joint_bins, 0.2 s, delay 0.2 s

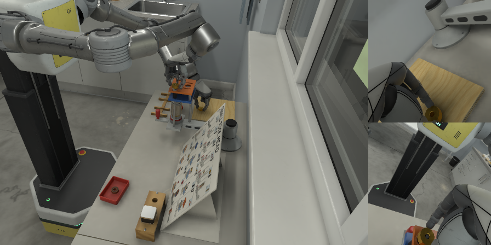R joints 89 35 -72 79 130 -97 -97, 595 -47 292, 0 0 -100, -94 33 0, 17, tips 15 27 134, 16 74 136, 7 47 80, -11 43 71. L joints 46 49 -70 95 33 -46 52, 690 203 29, 0 0 -100, -94 34 0, 12, tips 15 -30 134, 17 -68 135, 7 -49 68, -11 -47 60. Torso joints 730. Base. Camera 779 -954 816, -12 78 -61, 98 19 5

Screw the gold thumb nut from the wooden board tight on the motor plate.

128 128 128 128 128 128 128 0 128 130 127 129 124 127 128 128 128 128 128 128 128 128 128 128 128 128 128 0 128 128 128 128 128 128 128 128 128 128 128 128 128 128 128 128
